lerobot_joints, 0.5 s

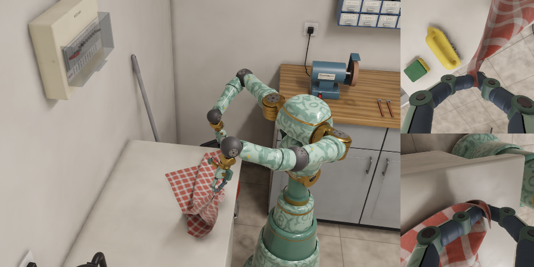R joints 80 108 -104 127 -87 76 63, 159 -345 941, -23 20 -95, -64 70 30, 0, tips 0 6 93, 0 15 94. L joints 107 12 -69 37 77 -100 29, 558 115 1214, 26 -7 -96, -96 -9 -25, 0, tips 0 9 96, 0 1 91. Torso joints 438. Camera 1179 923 2169, -46 -67 -58, -82 57 -1
{"right_j1.pos": 79.8, "right_j2.pos": 108.0, "right_j3.pos": -103.7, "right_j4.pos": 126.7, "right_j5.pos": -87.1, "right_j6.pos": 76.1, "right_j7.pos": 63.0, "right_grip.pos": 0, "right_thumb_x.pos": 0.0, "right_thumb_y.pos": 5.6, "right_thumb_z.pos": 92.9, "right_index_x.pos": 0.0, "right_index_y.pos": 15.4, "right_index_z.pos": 94.5, "left_j1.pos": 107.2, "left_j2.pos": 12.2, "left_j3.pos": -69.4, "left_j4.pos": 37.1, "left_j5.pos": 76.6, "left_j6.pos": -100.0, "left_j7.pos": 29.0, "left_grip.pos": 0, "left_thumb_x.pos": 0.0, "left_thumb_y.pos": 8.8, "left_thumb_z.pos": 95.6, "left_index_x.pos": 0.0, "left_index_y.pos": 0.6, "left_index_z.pos": 91.3, "t1.pos": 437.5}

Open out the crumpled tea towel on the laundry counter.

{"right_j1.pos": 77.3, "right_j2.pos": 104.8, "right_j3.pos": -107.5, "right_j4.pos": 126.9, "right_j5.pos": -87.6, "right_j6.pos": 72.2, "right_j7.pos": 64.1, "right_grip.pos": 0, "right_thumb_x.pos": 0.0, "right_thumb_y.pos": 29.8, "right_thumb_z.pos": 65.3, "right_index_x.pos": 0.0, "right_index_y.pos": -24.3, "right_index_z.pos": 57.7, "left_j1.pos": 106.8, "left_j2.pos": 13.0, "left_j3.pos": -69.1, "left_j4.pos": 38.1, "left_j5.pos": 77.4, "left_j6.pos": -102.5, "left_j7.pos": 28.8, "left_grip.pos": 0, "left_thumb_x.pos": 0.0, "left_thumb_y.pos": -23.0, "left_thumb_z.pos": 66.6, "left_index_x.pos": 0.0, "left_index_y.pos": 30.2, "left_index_z.pos": 55.7, "t1.pos": 437.6}
